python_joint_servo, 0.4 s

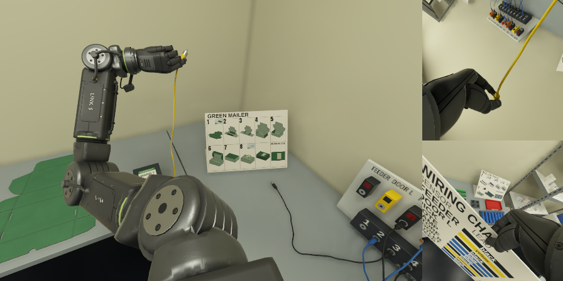R joints 5 126 -26 42 137 -81 -21, 284 -730 1403, -16 11 -98, 83 -52 -19, 0, tips 13 34 104, 18 44 105, 3 43 104, -10 42 102, -23 42 91. L joints -58 37 121 93 -47 77 48, 105 645 1422, 79 61 2, -61 79 0, 2, tips 13 -29 104, 13 -50 105, 5 -38 53, -9 -35 47, -18 -35 43. Torso joints 872. Base. Head 77 37. Camera 66 76 1557, 18 78 -60, 98 -22 0
right.servo_j([0.096, 2.204, -0.456, 0.732, 2.397, -1.409, -0.360])
right.gripper.move(0.000)
right.move_thumb(0.013, 0.034, 0.104)
right.move_index(0.018, 0.044, 0.105)
right.move_middle(0.003, 0.043, 0.104)
right.move_ring(-0.010, 0.042, 0.102)
right.move_little(-0.023, 0.042, 0.091)
left.servo_j([-1.020, 0.652, 2.111, 1.625, -0.814, 1.340, 0.842])
left.gripper.move(0.002)
left.move_thumb(0.013, -0.029, 0.104)
left.move_index(0.013, -0.050, 0.105)
left.move_middle(0.005, -0.038, 0.053)
left.move_ring(-0.009, -0.035, 0.047)
left.move_little(-0.018, -0.035, 0.043)
torso.move(0.872)
base.move(0.000, 0.000, 0.000)
head.move(1.350, 0.650)

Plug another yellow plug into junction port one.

right.servo_j([0.077, 2.193, -0.445, 0.702, 2.402, -1.418, -0.375])
right.move_thumb(0.016, 0.065, 0.086)
right.move_index(0.015, 0.022, 0.093)
right.move_middle(0.004, 0.037, 0.101)
right.move_ring(-0.010, 0.040, 0.101)
left.servo_j([-1.021, 0.645, 2.118, 1.641, -0.812, 1.338, 0.851])
left.gripper.move(0.000)
left.move_thumb(0.013, -0.043, 0.099)
left.move_index(0.015, -0.038, 0.101)
left.move_little(-0.018, -0.034, 0.044)
base.move(0.001, 0.001, 0.001)
head.move(1.348, 0.651)
